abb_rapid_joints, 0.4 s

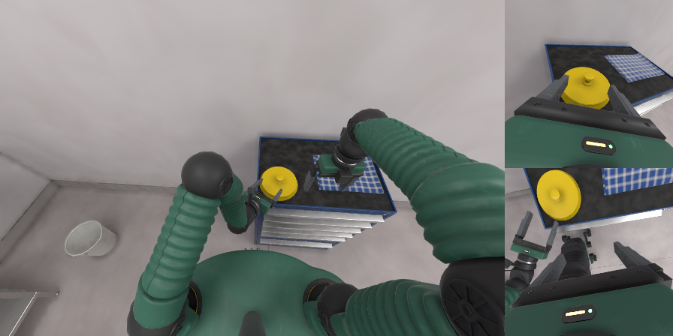R joints -4 -2 -11 115 0 67 -7, 382 -240 308, 0 0 -100, 0 -100 0, 110. L joints -26 45 7 137 0 -67 -5, 484 -81 118, 76 -49 -42, -54 -84 0, 90. Torso joints 806. Base. Head 0 55. Camera 105 -2 822, 57 0 -82, 0 -100 0
T_ROB_R: MoveAbsJ [-3.5,-2.3,-10.7,115.0,-0.4,67.3,-7.0], vmax, fine, tool0;
T_ROB_R: g_MoveTo 110.0;
T_ROB_L: MoveAbsJ [-26.3,45.1,7.0,137.2,0.4,-67.0,-5.2], vmax, fine, tool0;
T_ROB_L: g_MoveTo 90.0;
Set_torso [805.9];
Set_base [0.0,0.0,0.0];
Set_head [0.0,55.5];

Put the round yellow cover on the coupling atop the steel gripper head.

T_ROB_R: MoveAbsJ [-3.5,-2.1,-10.7,114.8,-0.4,67.3,-7.1], vmax, fine, tool0;
T_ROB_L: MoveAbsJ [-26.6,47.5,6.9,133.2,0.6,-65.3,-5.4], vmax, fine, tool0;
T_ROB_L: g_MoveTo 84.0;
